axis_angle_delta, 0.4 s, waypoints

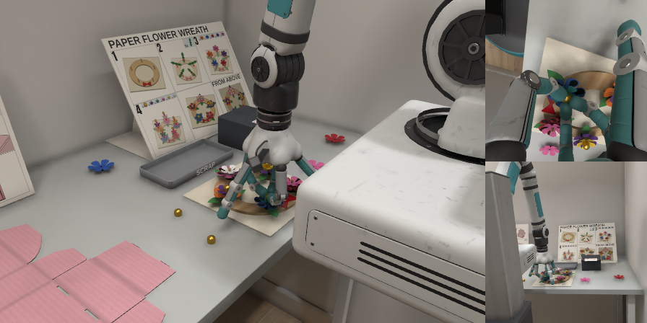R 368 -74 32, 0 0 -100, 80 -59 0, 9, tips 0 -12 132, 98 -32 141, 8 11 132, -8 10 133, -100 -32 139. Base. Camera 16 496 442, 53 -72 -45, -80 -60 3

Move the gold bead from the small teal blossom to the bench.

position: -0.1 0.1 1.4; gripper: 0.0; thumb: 0.0 0.9 -0.7; index: -0.3 0.1 0.2; middle: -0.6 -0.7 -0.7; ring: 0.6 -0.7 -0.7; little: 0.9 0.2 0.5
